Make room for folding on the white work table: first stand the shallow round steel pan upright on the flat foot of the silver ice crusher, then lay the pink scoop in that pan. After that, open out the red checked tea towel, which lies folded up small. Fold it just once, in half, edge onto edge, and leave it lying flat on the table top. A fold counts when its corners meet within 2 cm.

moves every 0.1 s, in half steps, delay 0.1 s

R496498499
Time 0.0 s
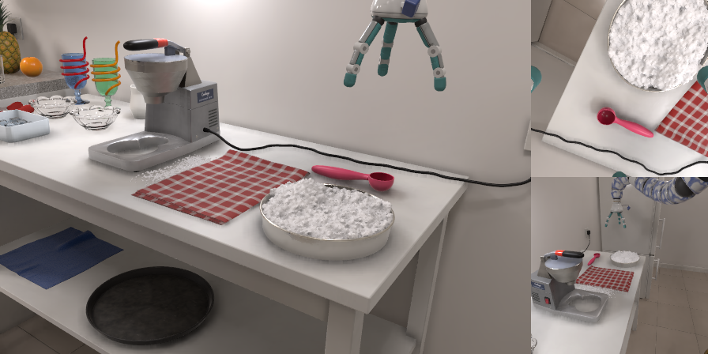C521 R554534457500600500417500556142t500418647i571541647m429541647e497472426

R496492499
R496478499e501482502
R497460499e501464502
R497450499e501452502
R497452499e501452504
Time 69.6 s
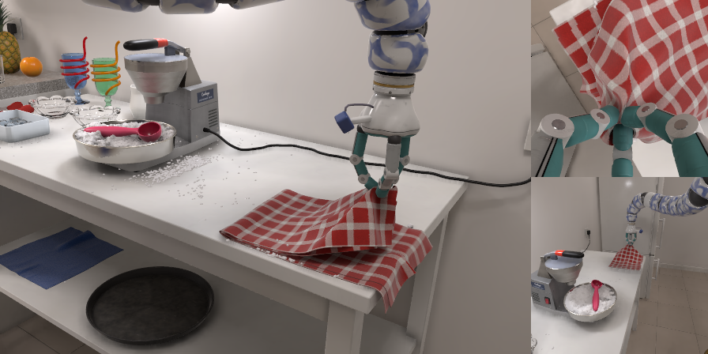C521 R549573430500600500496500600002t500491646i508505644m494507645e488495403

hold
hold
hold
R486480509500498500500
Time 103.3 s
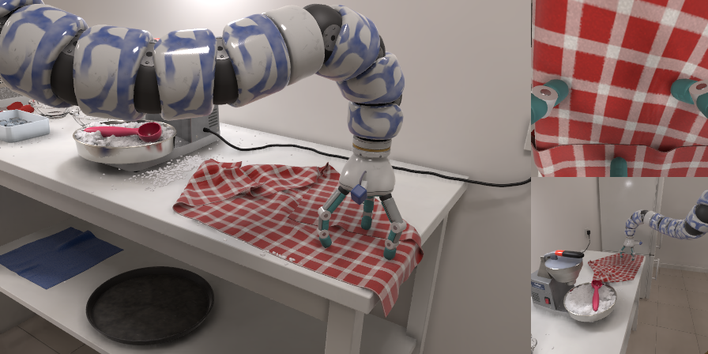C521 R544598435500600501435499576097t500444646i549528646m451528646e487525401

R497478499i489494500
R494466502t500508500i489494500m511494500
R490460508500498500500t500508500i489494500m511494500
R484466516500496500500t500511500i490494500m510494500
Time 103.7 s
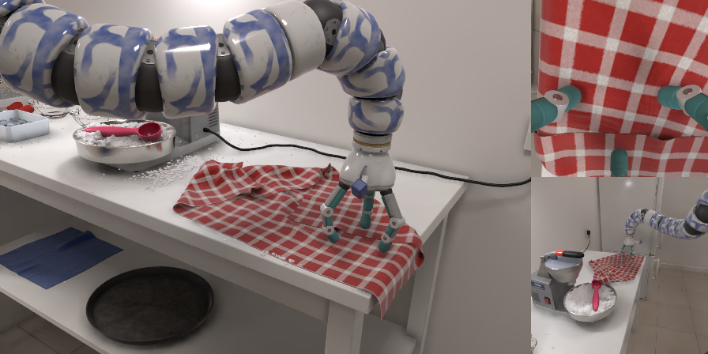C521 R543594435500600500435500576067t500457647i535520646m465520646e487523400

R478476522t500511500i496498500m504498500
R476484527500496500500t500505500i496498500m504498500
R473488531500494500500t500503499i496498499m504498499
R473488533t500515495i480488493m520488493
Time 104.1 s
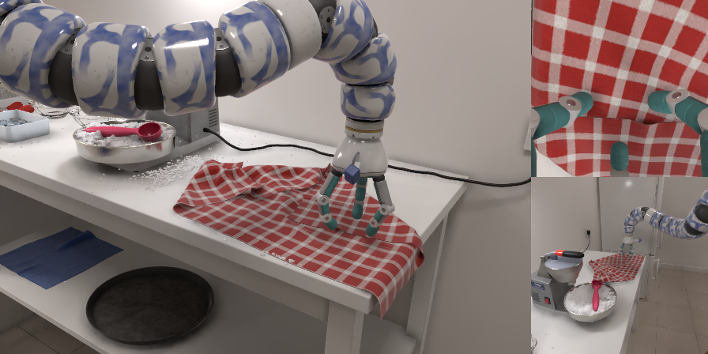C521 R540591440500600500433500574051t500466646i529517646m472516646e486522401

R471490533501494502500t500503500i497498500m503498500
R471490533501494502500t500497502i504502502m495503502
R471492531501494502500
R471492531500494500500m495503501
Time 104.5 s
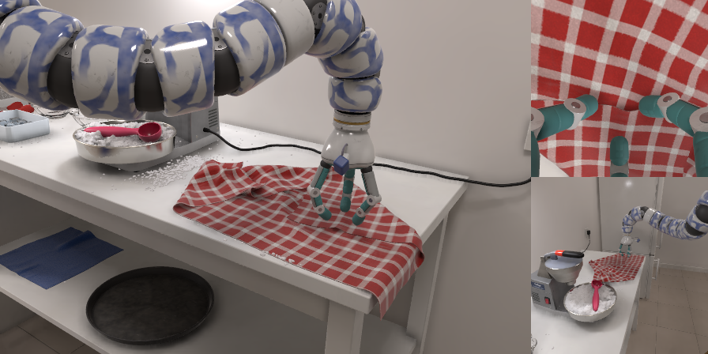C521 R536590445500600500430500572050t500467647i528516646m471516646e485522402

R471492533500494500500
R472490535500494500500
R472490535500494500500
R473490533500494500500
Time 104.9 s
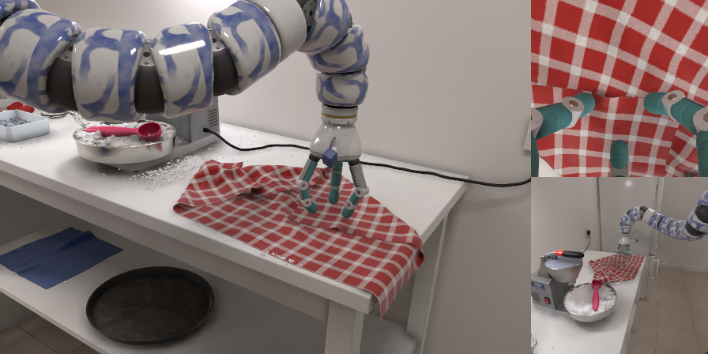C521 R532589450500600500428500570051t500467647i529517647m471517646e484523405

R473490531
R473490531501494502500e498494513
R473492531e498486511
R478494522500496500500e497484510
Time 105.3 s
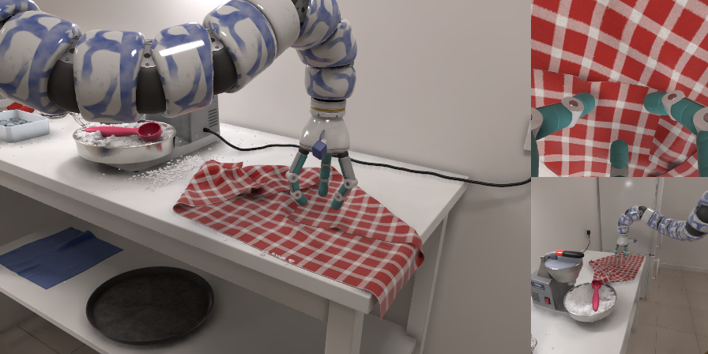C521 R527588456500600500426500567051t500467647i529517647m471517646e484522407

R487496513
hold
hold
hold
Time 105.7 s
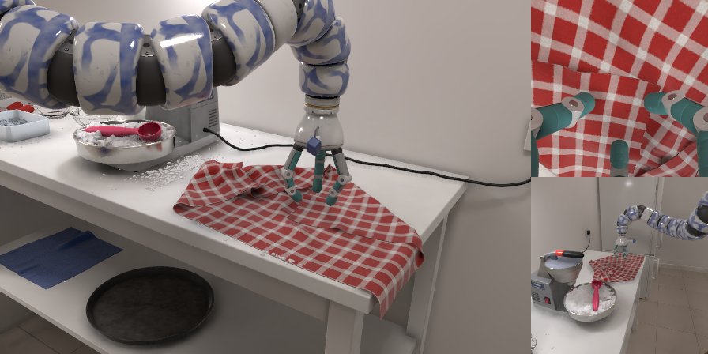C521 R526587457500600500425500567051t500467647i529517647m471517646e483521408

R489512510500496500500
R483526519500492500500
R480538522
R484540516500494500500
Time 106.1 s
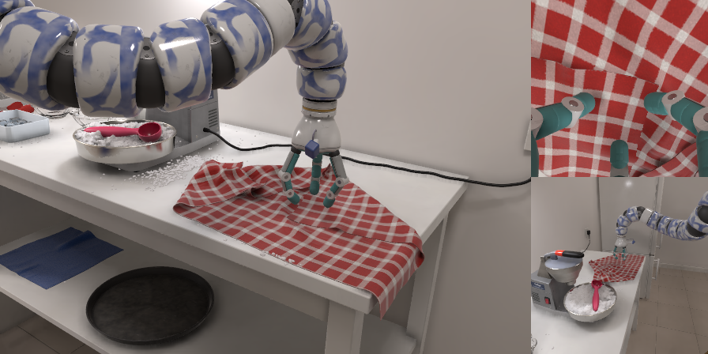C521 R524592460500600500423500564051t500467647i529517647m471517646e482523409

R490540508
R492536503
R496524499
R496512501
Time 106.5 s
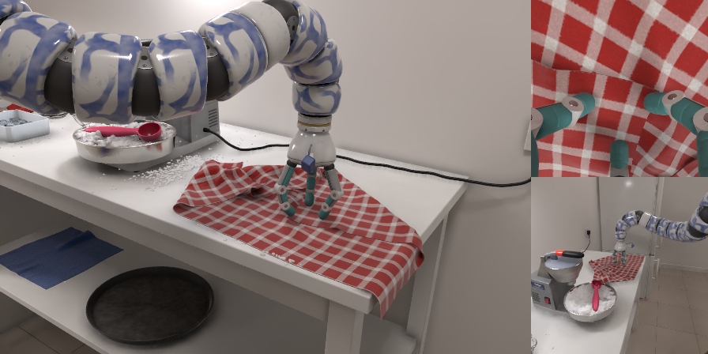C521 R524598460499600500423500564051t500467647i529517647m471517646e481527411

hold
hold
hold
Rt500506500i496498500m504498501
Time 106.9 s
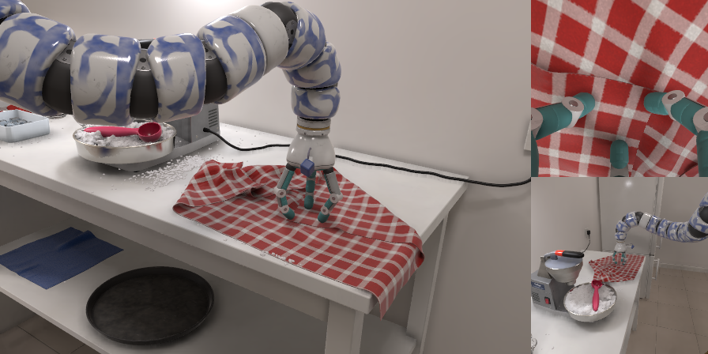C521 R524598460500600500423500563051t500466647i529517647m471517646e480527411

hold
Rt500506500i496498500m504498500
Rt500506500i496498500m505497500
Rt500506500i496498500m505497500
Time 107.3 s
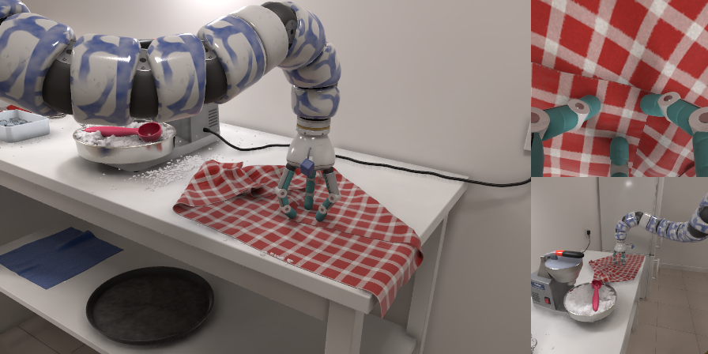C521 R524598460500600500423500563039t500475647i525514647m476514647e480527411

Rt500506500i496498500m505497500
Rt500506500i496497500m505497500
Rt500506500i496497500m505497500
Rt500506500i495497500m505497500
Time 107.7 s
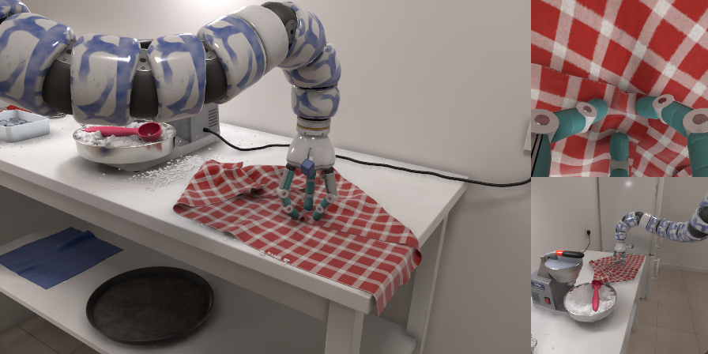C521 R524598460500600500423500563029t500481647i521512647m480512647e480527411

Rt500506500i495498500m505497500
Rt500507500i495498500m506497500
Rt500507499i495497499m506497499
Rt500507499i495497499m506497499
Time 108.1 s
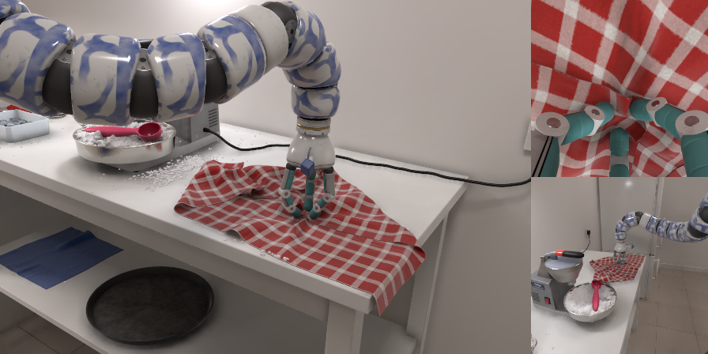C521 R524598460500600500423500563016t500488647i516509647m485509647e480527411

Rt500506499i495497499m506497499
Rt500506500i496498500m505497500
Rt500506500i495497500m504497500
Rt500506500m505497500
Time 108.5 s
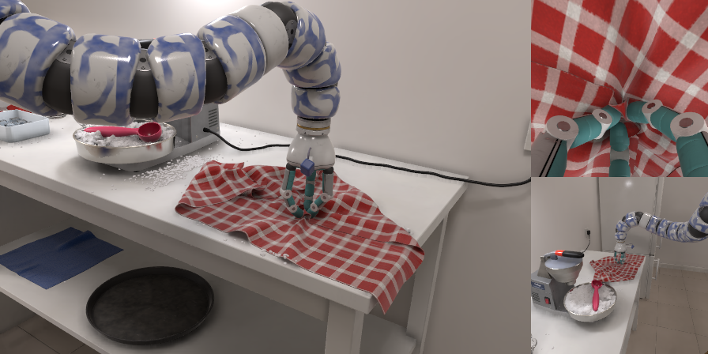C521 R524598460500600500423500563007t500493648i513508648m490506647e480527411

Rt500501499i498498499m505497500
Rt500501498m506497499
Rm506497499
Rm506497499
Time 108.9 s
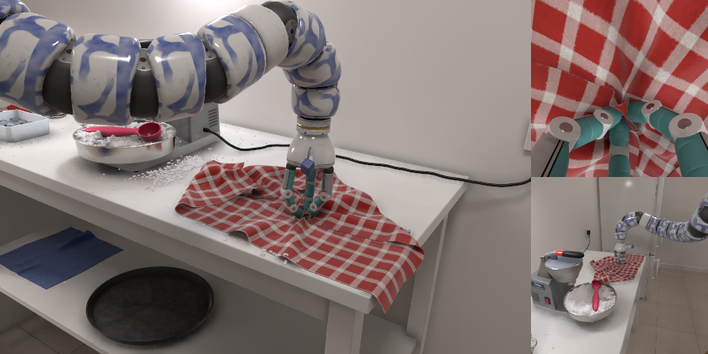C521 R524598460500600500423500563004t500493647i513508648m494503648e480527411

Rt500512493i485491491m514492490
Rt500524484i471483478m528484475
Rt500533474i461478463m537479458
Rm537478459
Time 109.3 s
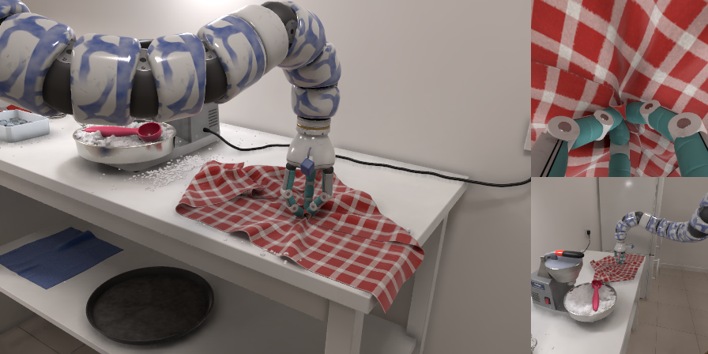C521 R524598460500600500423500563000t500495646i511506646m496503647e480527411

Ri463479465
hold
Rt500532476
hold
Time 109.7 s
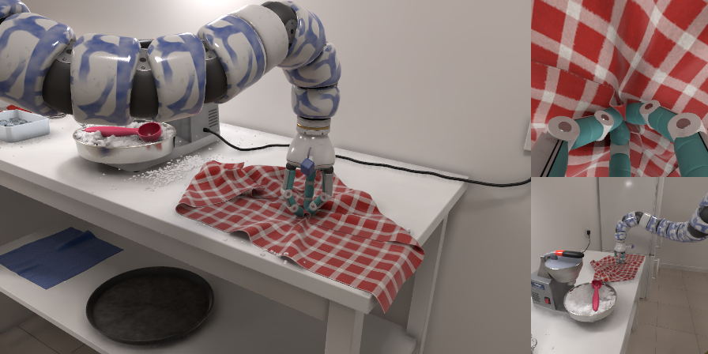C521 R524598460500600500423500563000t500495646i511507646m496503647e480527411

hold
R500484500
R503468501
R505452502502502499500
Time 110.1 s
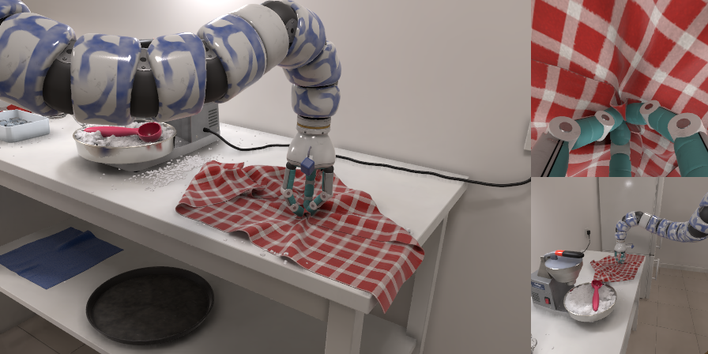C521 R524595461500600500423500563000t500495646i511507646m496503647e481526411

R510444503
R516440503501502497500
R525440506501502497500
R529444509502504495500
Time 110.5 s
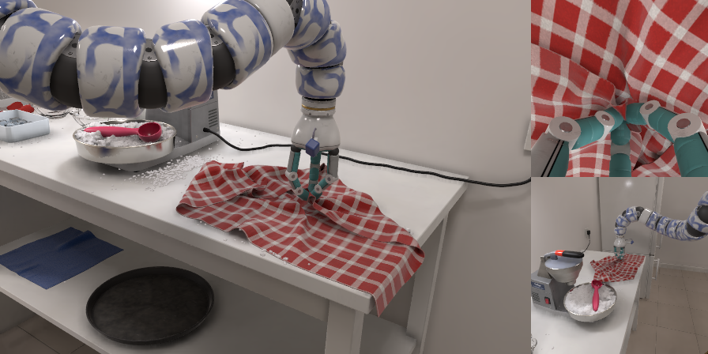C521 R527586461501600501423500564000t500495646i511507646m496503647e483521411

R529452509
R519466506
hold
hold
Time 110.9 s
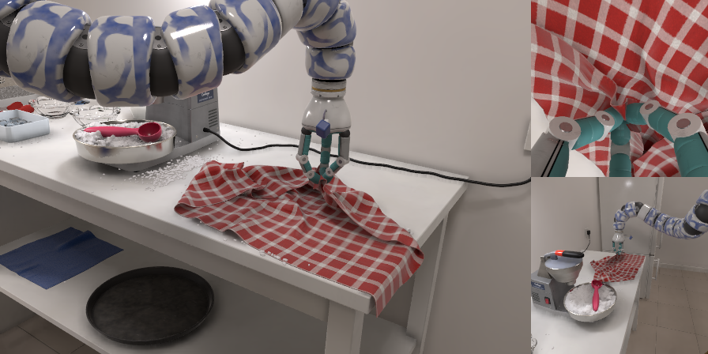C521 R531581463502600502424501565000t500495646i511507646m496503647e486518412

hold
hold
hold
hold
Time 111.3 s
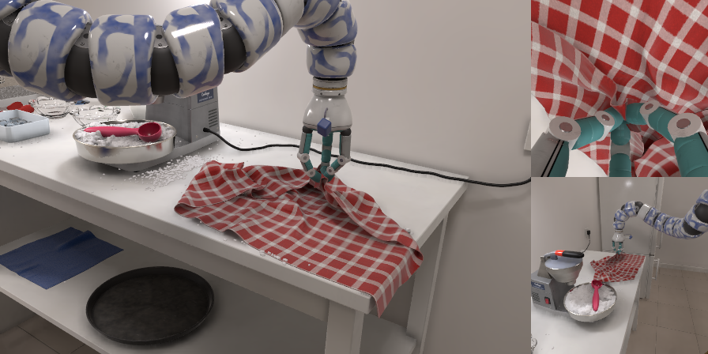C521 R531581463502600502424501565000t500495646i511507646m496503647e486518412

hold
hold
hold
hold
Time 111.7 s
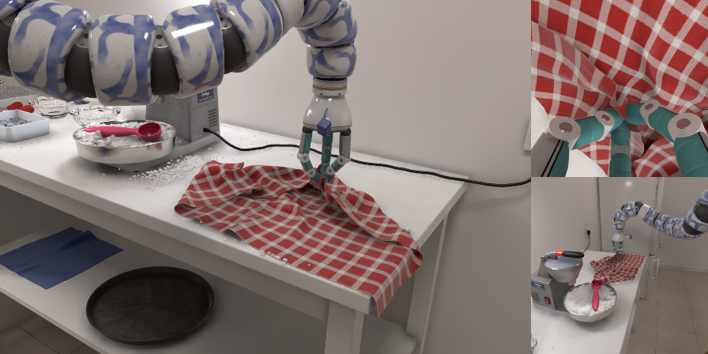C521 R531581463502600502424501565000t500495646i511507646m496503647e486518412

hold
hold
hold
hold
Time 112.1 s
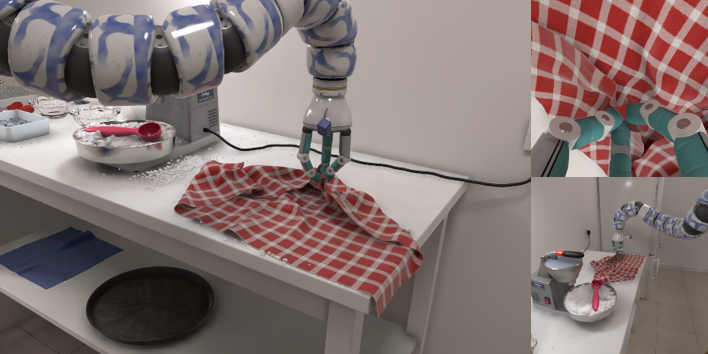C521 R531581463502600502424501565000t500495646i511507646m496503647e486518412

hold
hold
hold
hold
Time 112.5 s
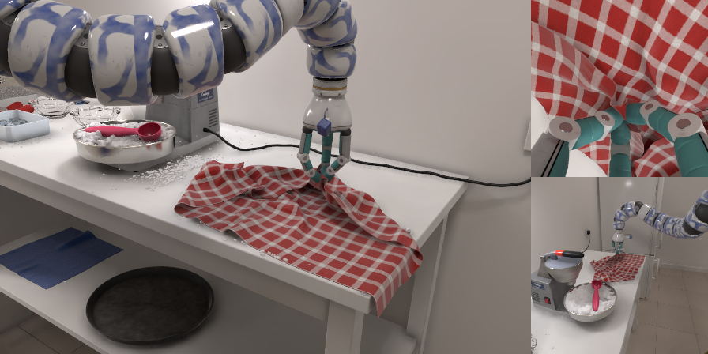C521 R531581463502600502424501565000t500495646i511507646m496503647e486518412

hold
hold
hold
hold
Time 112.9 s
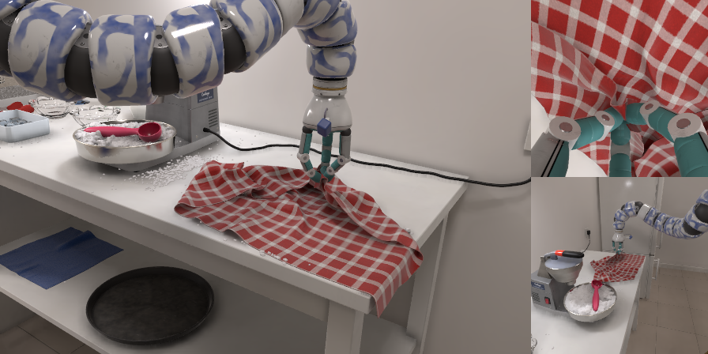C521 R531581463502600502424501565000t500495646i511507646m496503647e486518412

hold
hold
hold
hold
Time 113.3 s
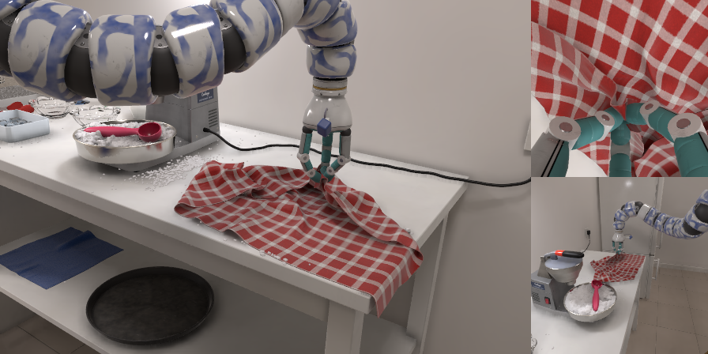C521 R531581463502600502424501565000t500495646i511507646m496503647e486518412

hold
hold
hold
hold
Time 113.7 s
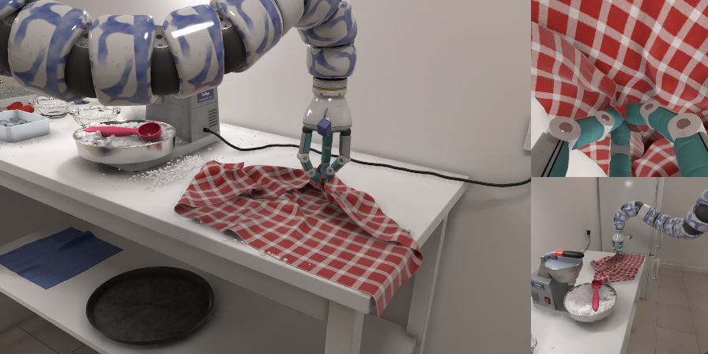C521 R531581463502600502424501565000t500495646i511507646m496503647e486518412

hold
hold
hold
hold
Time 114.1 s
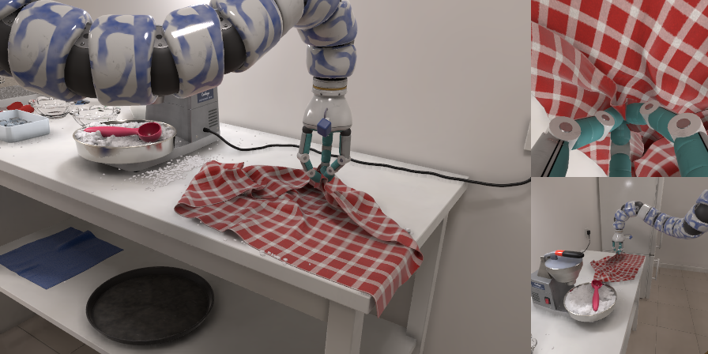C521 R531581463502600502424501565000t500495646i511507646m496503647e486518412

hold
hold
hold
hold
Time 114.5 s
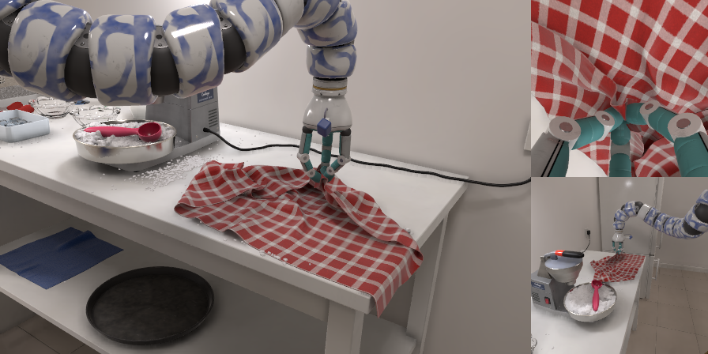C521 R531581463502600502424501565000t500495646i511507646m496503647e486518412

hold
hold
hold
hold
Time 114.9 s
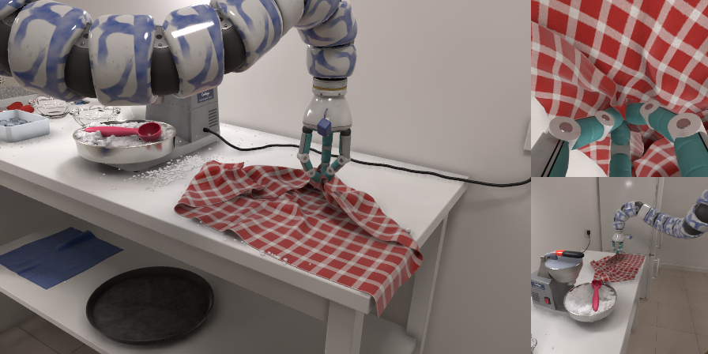C521 R531581463502600502424501565000t500495646i511507646m496503647e486518412

hold
R513484506501502496500
R531472510504502492500
R553456518506504487500
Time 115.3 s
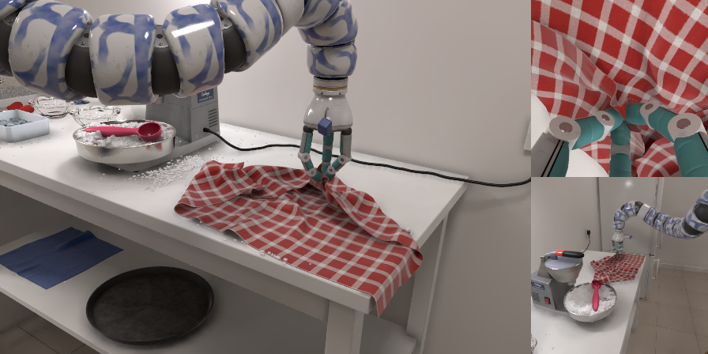C521 R533579463504600502425502566000t500495646i511507646m496503647e486517413

R569448523507506485500
R581448527509506482500
R589452531508506480500
R593462531509506478500
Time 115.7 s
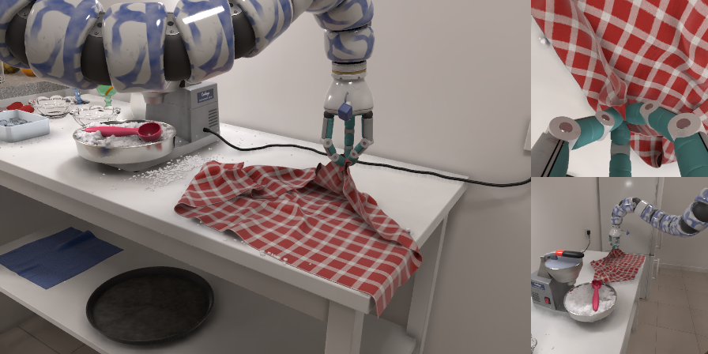C521 R548571468513599507427505568000t500495646i511507646m496503647e490512418

R595472531509508478500e519496548
R598480532509508478500
R600488531511508477500
R598496532510508475500m536478460
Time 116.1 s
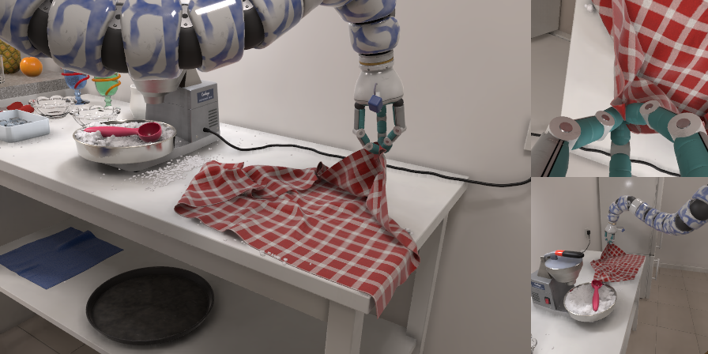C521 R562568473523597511431508572000t500495646i511507646m496503647e493511427

R598502534510508475500
R597510530510508475500
R598516532512508475500
R595528531510508475500
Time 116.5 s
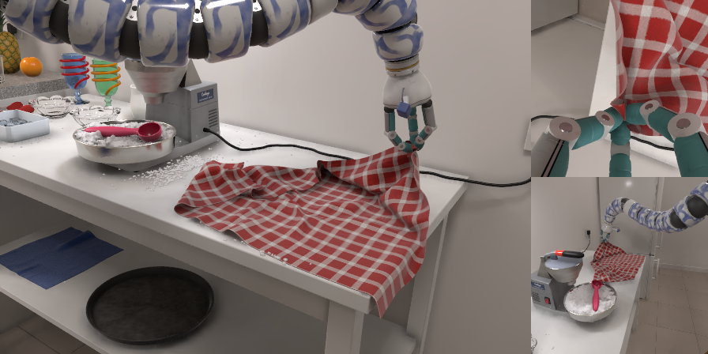C521 R581571479536592517435511576000t500495646i511506646m496503647e495511437

R591534530510508475500
R587542531510506475500
R581554527509506478500
R571560522508506480500
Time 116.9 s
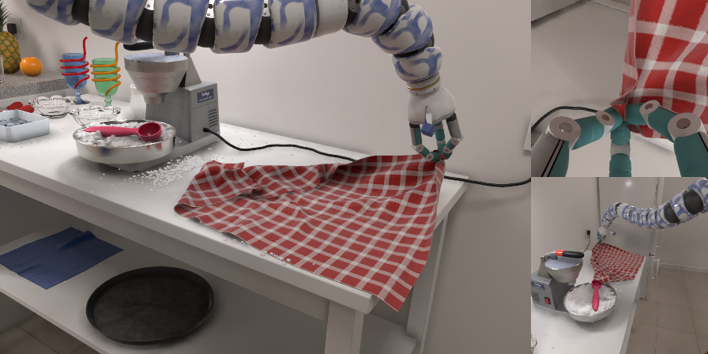C521 R595577483545587520439514578000t500495646i511506646m496503647e499511448

R557564518507506483500
R542560517506504485500e534488537
R530558513
R520550510504502492500
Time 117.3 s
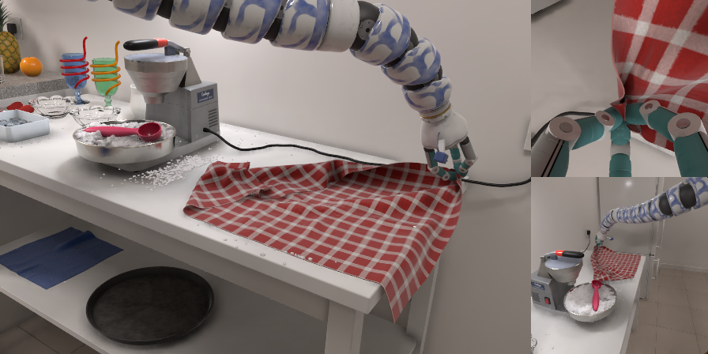C521 R604589486552582522442515580000t500495646i511506646m496504647e505509455

R510548505
R506528504501500496500
hold
hold
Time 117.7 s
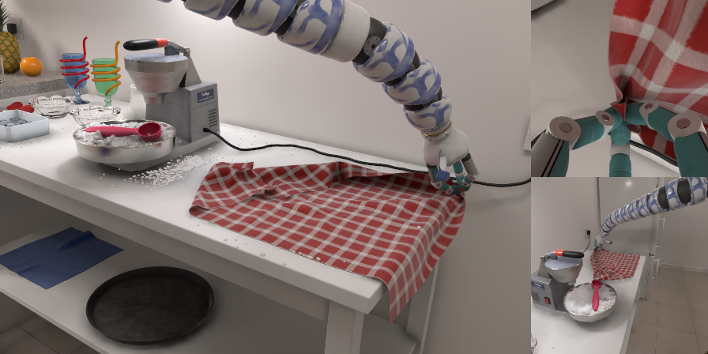C521 R606594488554581522443516580000t500495646i511506646m496504647e509508456

hold
R497498497
hold
R497498497
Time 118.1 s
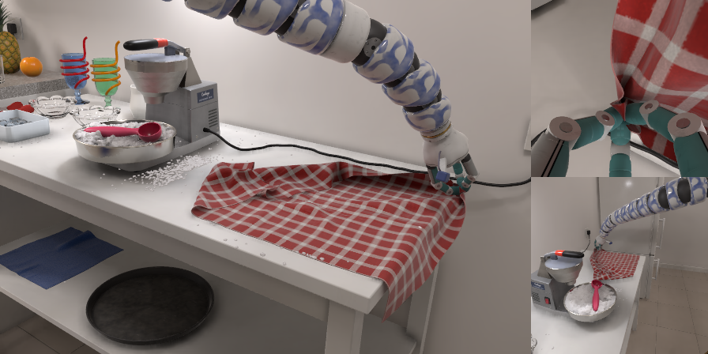C521 R606594487554581522443516580000t500495646i511506646m496504647e509508455

hold
R495496498i463479466
Rt500522483i471483476m528483472
Rt500501495i490494493m506495491
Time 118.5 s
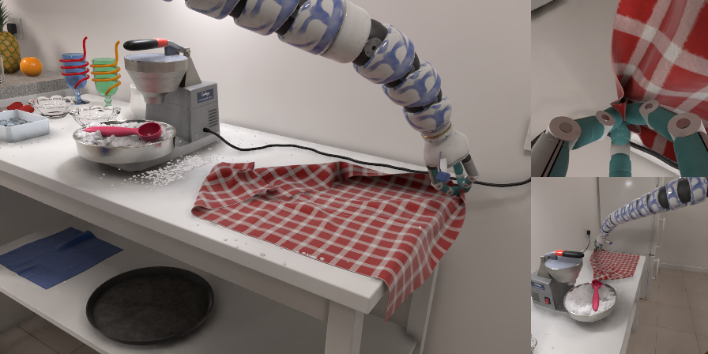C521 R606594487554581522443516580000t500494646i511506646m495503647e509508455

Rt500484500i507504500m487507499
Rt500481501i510507501m483510500
Rt500482502i512508502m483512502
Rt500493501i506504502m492505502
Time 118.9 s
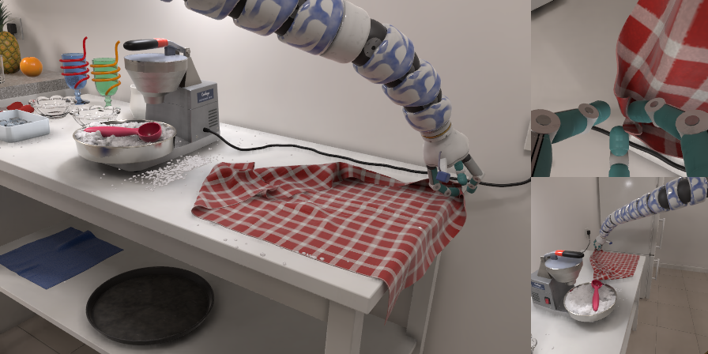C521 R606594487554581522443516580030t500476646i519511646m481511646e509509455

Rt500499500m498501501
Rt500502500
Ri499500500
hold
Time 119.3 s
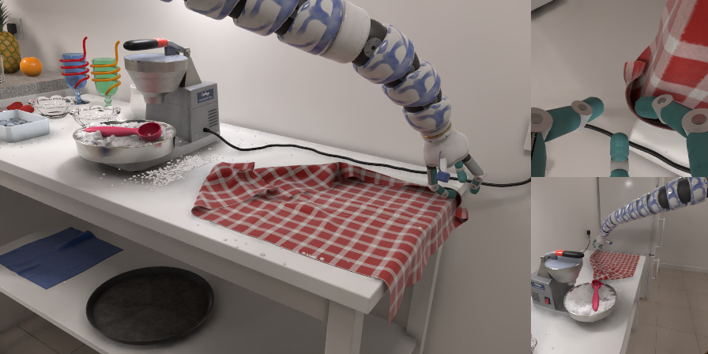C521 R606594487554581522443516580033t500476646i521512647m479512647e509509455

hold
hold
hold
R495496498
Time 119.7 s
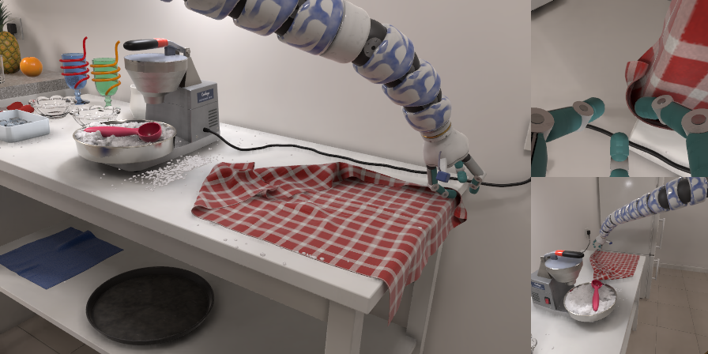C521 R606594487554581522443516580033t500476646i521512647m479512647e509509455

R495494498
hold
hold
R496496499
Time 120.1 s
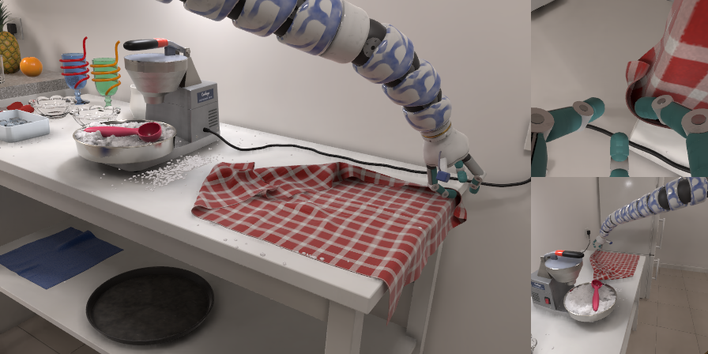C521 R606594487554581522443516580033t500476646i521512647m479512647e509509455

hold
hold
R488480496t500493500i506503500m494503500e492492507
R481462494501500502500t500490500i508505500m492505500
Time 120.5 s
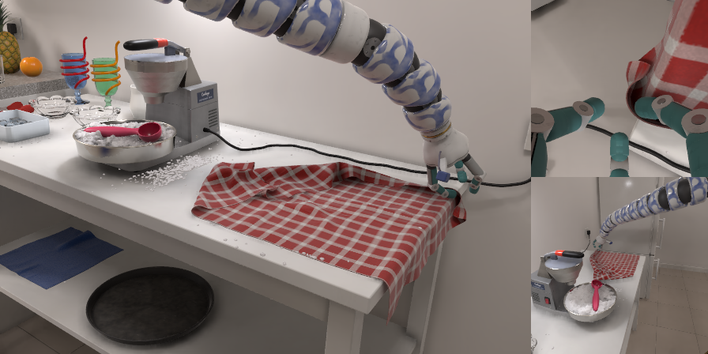C521 R606594487554581522443516580036t500474647i522513647m478513647e508509455

R472442493499500504500
R469430490
R460426488498502505500
R448434484496502508500e454480495
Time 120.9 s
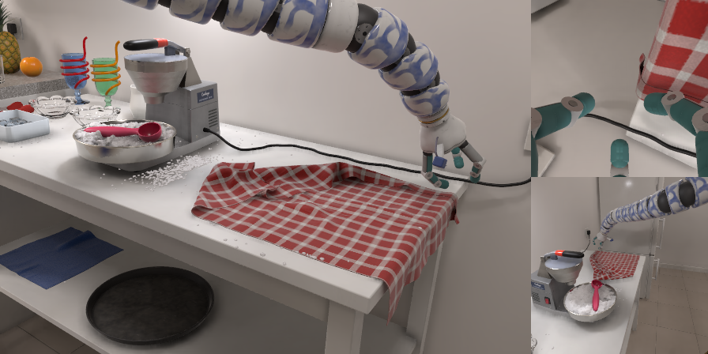C521 R601584485552582522442515580052t500466646i529517647m471517647e501508455

R434442481496502512500
R421456479495504517500
R410464478496504518500
R410472478496506518500
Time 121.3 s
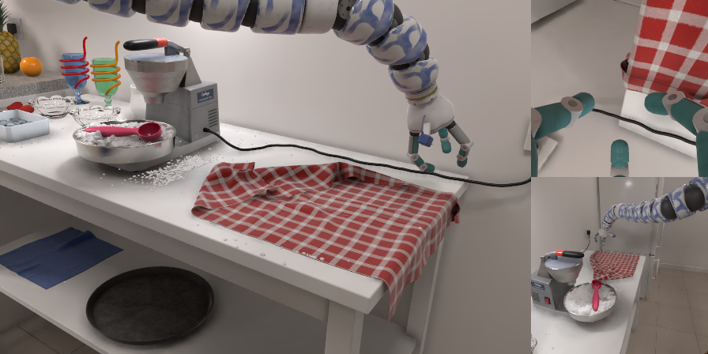C521 R588576481545587519443512581052t500466646i529517647m471517647e492505453

R433474483496504514500e470496474
R449484488496504512500e489518457
R463492492497502510500e502530444
R465498491499502509500e507528447
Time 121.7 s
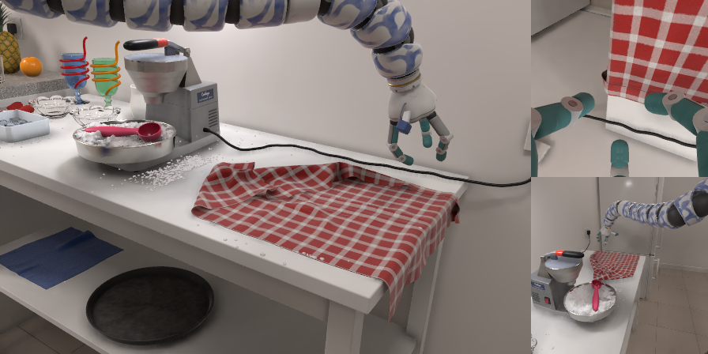C521 R579574480540590516444511582052t500466646i529517647m471517647e488506447

R468498492498500507500e504520456
R468496492500500506500e503514461
R471496489500502506500e507512464
R472492493500502506500e506508468
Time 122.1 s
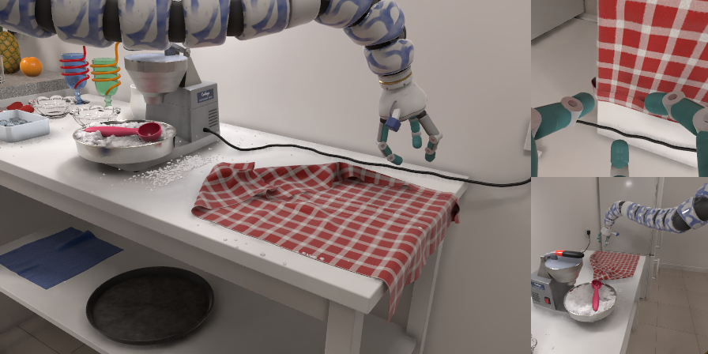C521 R575573479538591515444510582052t500466646i529517647m471517647e488508440

R472492493500502506500e505506471
R467494490499502509500e504506469
R449488488498502511500e504504456
R428482482497502516500e504502439
